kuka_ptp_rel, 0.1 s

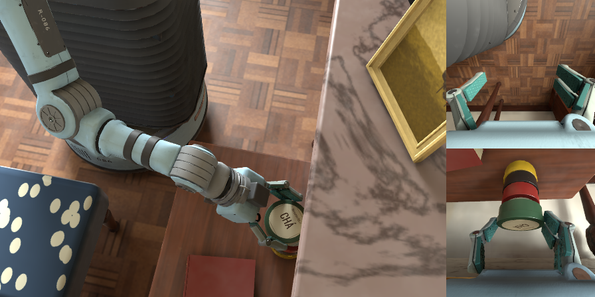R joints 22 37 70 42 -52 -12, 544 -459 605, 69 -3 -72, 5 100 1, 83. L joints -6 0 121 0 -115 0, 266 212 532, 0 0 -100, 0 100 0, 120. Torso joints 114. Camera 511 -711 1470, -12 39 -91, 98 21 -3

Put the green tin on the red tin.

R: PTP_REL {A1 0.96, A2 -0.44, A3 -1.47, A4 0.14, A5 0.29, A6 -1.14}
R: GRIP(69.2)
L: PTP_REL {A1 0.04, A2 -0.01, A3 -0.06, A4 -0.01, A5 0.00, A6 -0.01}
